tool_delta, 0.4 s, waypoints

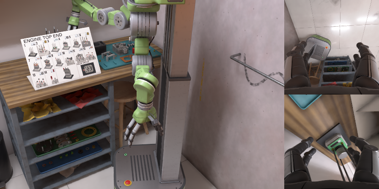R -467 849 2018, -22 94 -25, 4 -24 -97, 95, tips 18 -55 146, 18 55 147, -18 55 147, -18 -55 147. L 29 857 1013, 0 100 0, -89 0 -46, 126, tips 18 74 147, 18 -74 147, -18 -74 147, -18 74 147. Base. Camera 1782, 1 54 84, 100 -2 0

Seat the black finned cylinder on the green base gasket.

R538489487488496567501t500499500i500500500m500500500r500500500 L500500500 B500500500
